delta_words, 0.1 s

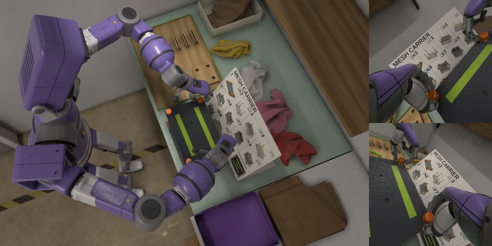R 95 1226 343, 0 100 -1, 53 1 85, 28, tips 15 25 125, 24 68 125, 6 69 125, -10 40 66. L 8 1225 570, 0 100 -1, -100 0 -5, 28, tips 15 -25 125, 23 -68 125, 6 -68 125, -10 -40 66. Base. Camera 1414, -5 94 35, 100 5 0

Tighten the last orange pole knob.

R right 1 away 1 ccw 19 open 1t499500500i500500500m500500500r500500500 L right 1 ccw 23 close 1t500500500i500500500m500500500r500500500 B500500500
